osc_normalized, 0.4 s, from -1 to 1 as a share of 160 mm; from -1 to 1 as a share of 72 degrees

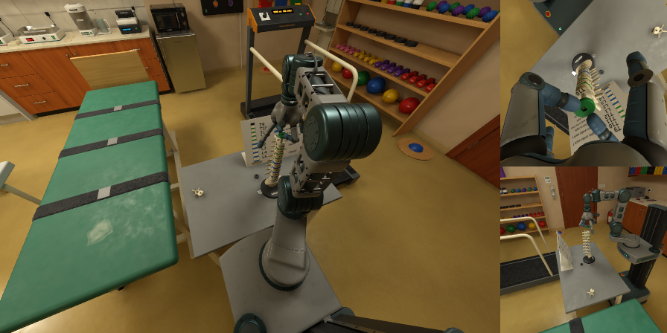R 440 -178 395, 0 0 -100, 100 7 0, 20, tips 0 -19 127, 102 0 154, 0 20 126, -102 0 153. Base. Head -22 52. Camera 10 135 855, 58 -23 -78, -37 -93 0

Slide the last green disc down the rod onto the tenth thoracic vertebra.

[0.000, 0.000, -0.021, 0.000, 0.000, 0.000, 0.78, 0.000, 0.000, 0.000, 0.000, 0.000, 0.000, 0.000, 0.000, 0.000, 0.000, 0.000, 0.000, 0.000, 0.000, 0.000, 0.000, 0.000]
